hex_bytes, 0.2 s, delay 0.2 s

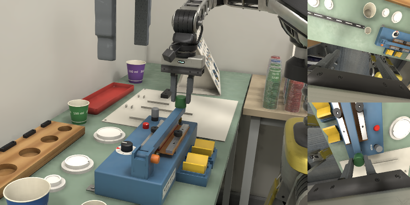R 88 305 951, 0 100 0, -95 0 31, 30. L -34 79 477, 0 100 0, 31 0 95, 110. Base. Camera 1261, 1 32 95, 100 -4 0

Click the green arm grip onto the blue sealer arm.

8027F480D800800800738800800800800800800000800800800
